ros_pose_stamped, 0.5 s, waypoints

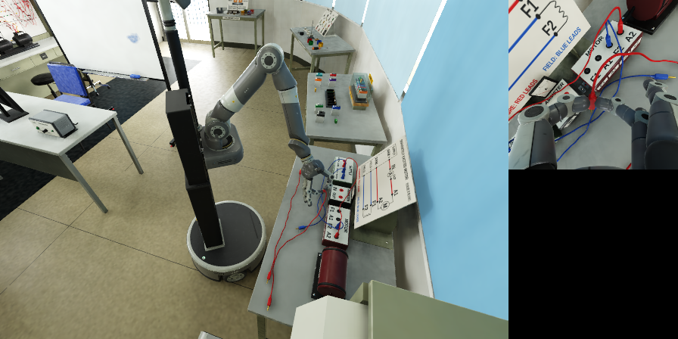R 507 -330 130, 33 -56 -76, -94 -12 -33, 6, tips 0 -17 157, 30 95 177, 0 12 160, -30 95 177. Base. Camera -4 -1007 1062, 16 70 -70, 97 -25 -3
pose: {position: {x: 0.5067, y: -0.3297, z: 0.1305}, orientation: {x: 0.667, y: -0.659, z: 0.337, w: 0.089}}
gripper: {position: 0.0063}
thumb: {thumb_x: 0.0000, thumb_y: -0.0174, thumb_z: 0.1572}
index: {index_x: 0.0303, index_y: 0.0949, index_z: 0.1767}
middle: {middle_x: 0.0000, middle_y: 0.0122, middle_z: 0.1600}
ring: {ring_x: -0.0303, ring_y: 0.0947, ring_z: 0.1767}
base: {forward: 0.0000, left: 0.0000, turn_left: 0.000}

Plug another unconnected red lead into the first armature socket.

pose: {position: {x: 0.5284, y: -0.4247, z: 0.1331}, orientation: {x: 0.640, y: -0.547, z: 0.412, w: 0.349}}
gripper: {position: 0.0000}
thumb: {thumb_x: 0.0000, thumb_y: -0.0046, thumb_z: 0.1499}
index: {index_x: 0.0303, index_y: 0.0940, index_z: 0.1764}
middle: {middle_x: 0.0000, middle_y: -0.0091, middle_z: 0.1466}
ring: {ring_x: -0.0303, ring_y: 0.0946, ring_z: 0.1767}
